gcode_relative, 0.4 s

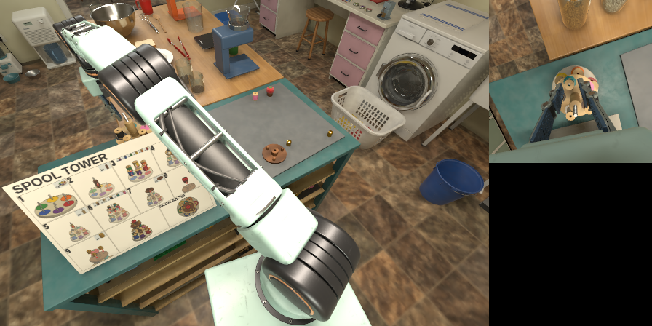R 680 329 168, 18 3 -98, 17 -99 0, 36. Base. Head -18 54. Camera -11 113 696, 56 -18 -81, -30 -95 0

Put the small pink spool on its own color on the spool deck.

G91 G1 X15.5 Y-75.3 Z2.3 A0.1 B-1.6 C0.0 S40.2
